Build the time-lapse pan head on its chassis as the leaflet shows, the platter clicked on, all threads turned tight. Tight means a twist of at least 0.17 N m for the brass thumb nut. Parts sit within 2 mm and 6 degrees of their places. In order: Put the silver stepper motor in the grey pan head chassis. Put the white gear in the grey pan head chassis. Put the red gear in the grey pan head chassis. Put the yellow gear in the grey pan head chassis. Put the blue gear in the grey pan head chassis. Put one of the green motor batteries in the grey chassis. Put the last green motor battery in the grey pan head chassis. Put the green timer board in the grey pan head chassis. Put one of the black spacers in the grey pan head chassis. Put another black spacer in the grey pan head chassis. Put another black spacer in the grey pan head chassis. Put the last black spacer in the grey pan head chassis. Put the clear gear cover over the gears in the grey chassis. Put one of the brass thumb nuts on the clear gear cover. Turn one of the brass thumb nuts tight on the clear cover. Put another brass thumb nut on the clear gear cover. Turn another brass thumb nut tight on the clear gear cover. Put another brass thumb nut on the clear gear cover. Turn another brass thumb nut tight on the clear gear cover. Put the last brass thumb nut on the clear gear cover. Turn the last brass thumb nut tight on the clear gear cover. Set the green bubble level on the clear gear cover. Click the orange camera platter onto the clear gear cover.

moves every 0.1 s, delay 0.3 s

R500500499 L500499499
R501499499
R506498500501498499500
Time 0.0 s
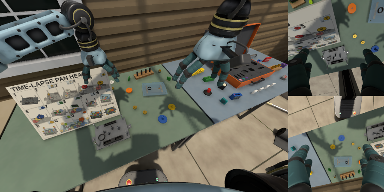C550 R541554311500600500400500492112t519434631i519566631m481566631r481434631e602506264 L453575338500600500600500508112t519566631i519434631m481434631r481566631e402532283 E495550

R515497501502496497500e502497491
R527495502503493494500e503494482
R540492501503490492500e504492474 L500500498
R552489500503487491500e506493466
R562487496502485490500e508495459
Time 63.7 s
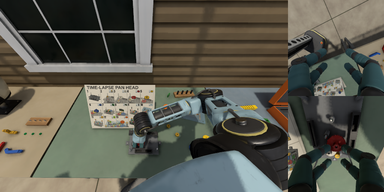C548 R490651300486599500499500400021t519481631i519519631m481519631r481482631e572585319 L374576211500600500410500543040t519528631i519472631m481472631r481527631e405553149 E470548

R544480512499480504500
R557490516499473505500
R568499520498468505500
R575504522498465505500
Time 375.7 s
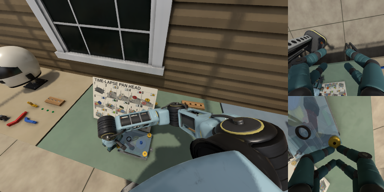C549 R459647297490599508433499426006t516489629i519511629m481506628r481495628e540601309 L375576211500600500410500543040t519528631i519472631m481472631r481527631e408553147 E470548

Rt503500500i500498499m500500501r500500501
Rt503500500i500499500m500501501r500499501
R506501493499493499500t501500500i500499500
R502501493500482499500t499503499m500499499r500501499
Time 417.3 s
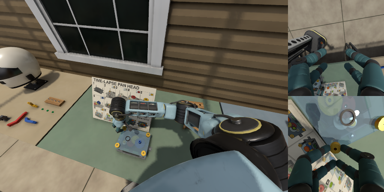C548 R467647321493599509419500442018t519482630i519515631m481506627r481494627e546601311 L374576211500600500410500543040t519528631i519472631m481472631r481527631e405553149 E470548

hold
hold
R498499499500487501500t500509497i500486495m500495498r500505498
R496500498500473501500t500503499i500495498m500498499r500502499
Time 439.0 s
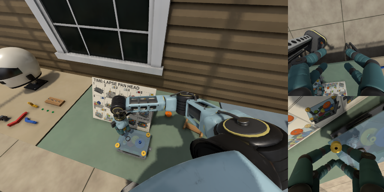C548 R466647315490599493556500417019t518483631i519518631m481506629r481493629e548592319 L374576211500600500410500543040t519528631i519472631m481472631r481527631e406553149 E470548

R503500510500571500500t501510496i501485494
R504500510501571499500t501511496i501483493m500490495r500509496
R506500508501571499500i501482493r500510495
R509500506500571499500t501513495i501481492m500487493r500513493
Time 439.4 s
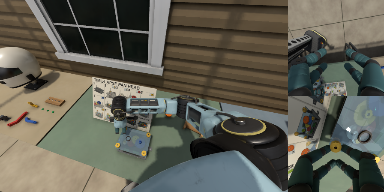C548 R465647318487599502481499402017t518483631i519517631m481506629r481494628e549596316 L374576211500600500410500543040t519528631i519472631m481472631r481527631e406553148 E470548

R511500504500566500500t501514494i501480491m500486492r500514492
R513500500500556499500t502513495i501484493m500487493r500513493
R510499498500540499500i501485494m500488494r500512494
R506500497500523499500i501484493
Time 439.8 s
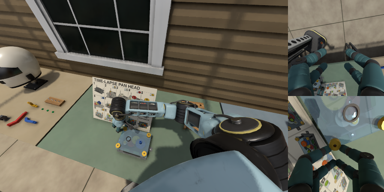C549 R467647321492599509422499437014t517483630i519514630m481505628r481494628e548601311 L375577211500600500410500543040t519528631i519472631m481472631r481527631e407553148 E470548

Ri501482492
Ri501482492
Ri501482492
hold
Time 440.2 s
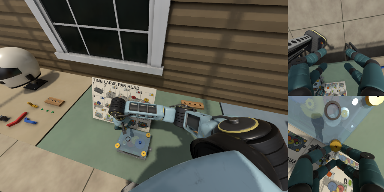C549 R468647322496599512405500468016t517484630i519516630m481505628r481494628e546603308 L374576211500600500410500543040t519528631i519472631m481472631r481527631e406553147 E470548

R502500494500498500500t501510497i501487495m500491496r500509496
R500500494499487500500t500503499i500495499m500497499r500503499
R499500493499474500500t500499500i500501500m500501500r500499500
R497500492499456500500t501497500i500503500m500503500r500497500
R496500491500442500500t501495500i500505500m500505500r500495500
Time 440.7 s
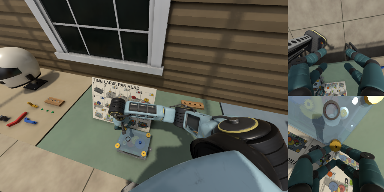C549 R468647322496599512405500468016t516483631i519516630m481506629r481494628e546603308 L374576210500600500410500543040t519528631i519472631m481472631r481527631e406553147 E470548

R496500491500433500500t501495500i500507500m500512501r500489501
R496500491499430501500t502495500m500512502r500488502
R498500491499430500500t501499500i500502500m500510502r500490502
R500500491499430501500t501501500m500506501r500493501
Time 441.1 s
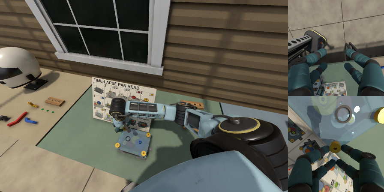C548 R466647320491599509433500425025t517478631i519519631m481509629r481490629e548599313 L374576211500600500410500543040t519528631i519472631m481472631r481527631e406553149 E470548

R502499490499430501500r500496501
R504499491499431501500t500505500i500496500m500496500r500503500
R505499492500440501500m500496500
R505499494500454501500t500505500i500496500m500496500r500504500
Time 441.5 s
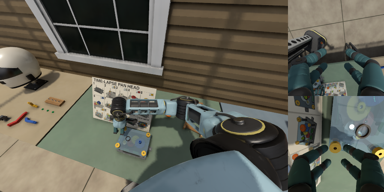C548 R465648317488599499509500400030t518476631i519523631m481520631r481479630e549594317 L374576211500600500410500543040t519528631i519472631m481472631r481527631e406553149 E470548

R503499498500482500500t500505500i500496500m500496500r500504500
R500500501500510500500t500501500i500499500m500499500r500499500
R498500505500538500500t500506498i500490497m500490497r500509497
R498500507500556500500t500512495i500480492m500482492r500517493
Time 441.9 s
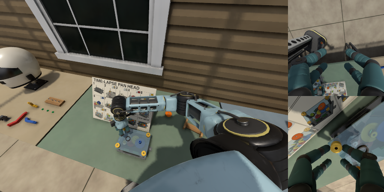C548 R466648314491599492567500426022t518481631i519520631m481517631r481482631e548591320 L374576211500600500410500543040t519528631i519472631m481472631r481527631e406553149 E470548

R499500509500566500500t500518491i500471486m500474486r500526487
R501500509500569500500t501517492i500473487m500481489r500520489
R502499509500570500500t501516493i500476489m500487493r500514493e498517486
R504499509501571500500t501514495i500479491m500491496r500510496
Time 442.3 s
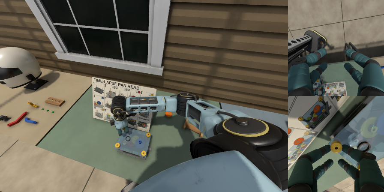C548 R465648316488599496531500405018t518483630i519518630m481506627r481492627e549594318 L374576211500600500410500543040t519528631i519472631m481472631r481527631e406553149 E470548

R508500508500572499500t501516494i500477490m500488494r500513494
R511499505500570499500t501517493i500476488m500485492r500515492
R513500502500561499500t502518493i500475488m500484491r500517491
R512499497500549499500t502516493r500516491
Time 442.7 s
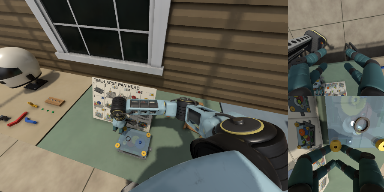C548 R466647320489599507444500417014t517484630i519515630m481505627r481494627e549599313 L374577211500600500410500543040t519528631i519472631m481472631r481527631e407553148 E470548

R510499495500531499500i500478489m500485492r500515492
R506500494500516499500t502515494i500478489m500486493r500514493
Rt502514494i500479489m500488493r500513493
Ri500480490m500488494r500512494
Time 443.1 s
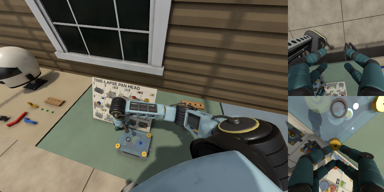C549 R468647322495599512407499464013t516485630i519515630m481505627r481494627e547603308 L375576210500600500410500543040t519528631i519472631m481472631r481527631e407553147 E470548

Rt502513495i500481491m500490495r500511495
Rt502512495i500482492r500510495
Rt501506498i500490497m500495498r500505498
Rt501500500i500499500m500499500r500500499
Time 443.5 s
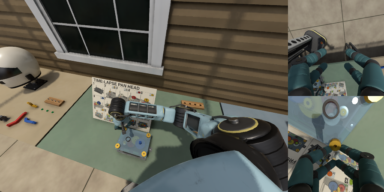C549 R468647322496599512405500469014t516485630i519515630m481505627r481494628e546603308 L374576210500600500410500543040t519528631i519472631m481472631r481527631e406553147 E470548

Rt500498500i500502500m500502500r500498500
Rt501497500i500504500m500504500r500496500
Rt501496499i500506499m500510501r500491501
Rt502496500i500506500m500512502r500489502
Rt502495500i500503501m500512503r500490503
